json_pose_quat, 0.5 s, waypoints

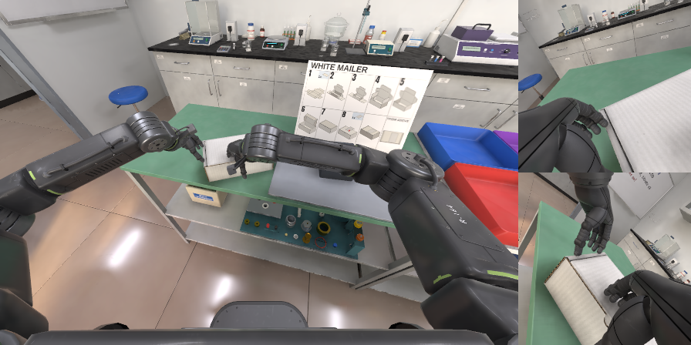R 512 70 881, 14 9 -99, 81 55 17, 81, tips 15 -9 104, 17 86 105, 4 84 106, -10 85 102, -23 80 90. L 565 196 885, 10 -37 -92, -96 -29 1, 61, tips 14 -3 104, 19 -77 105, 4 -76 105, -11 -77 102, -23 -77 91. Base. Head 0 48. Camera 128 1 1269, 67 0 -74, 0 -100 0
{"right": {"position": [0.512, 0.070, 0.881], "rotation": [0.042, 0.466, 0.881, 0.074], "gripper": 0.081, "thumb": [0.015, -0.009, 0.104], "index": [0.017, 0.086, 0.105], "middle": [0.004, 0.084, 0.106], "ring": [-0.010, 0.085, 0.102], "little": [-0.023, 0.080, 0.090]}, "left": {"position": [0.565, 0.196, 0.885], "rotation": [0.121, 0.788, -0.584, 0.154], "gripper": 0.061, "thumb": [0.014, -0.003, 0.104], "index": [0.019, -0.077, 0.105], "middle": [0.004, -0.076, 0.105], "ring": [-0.011, -0.077, 0.102], "little": [-0.023, -0.077, 0.091]}, "base": [0.000, 0.000, 0.000], "head": [-0.001, 0.839]}

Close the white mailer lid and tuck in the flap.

{"right": {"position": [0.513, 0.067, 0.876], "rotation": [0.044, 0.467, 0.880, 0.077], "thumb": [0.015, -0.008, 0.104], "index": [0.017, 0.088, 0.105], "middle": [0.003, 0.084, 0.106], "ring": [-0.010, 0.084, 0.102], "little": [-0.023, 0.081, 0.090]}, "left": {"position": [0.566, 0.193, 0.872], "rotation": [0.123, 0.785, -0.589, 0.146], "thumb": [0.012, -0.003, 0.104], "index": [0.018, -0.076, 0.105], "ring": [-0.011, -0.076, 0.102], "little": [-0.023, -0.078, 0.091]}, "base": [0.000, -0.001, 0.000], "head": [-0.003, 0.839]}
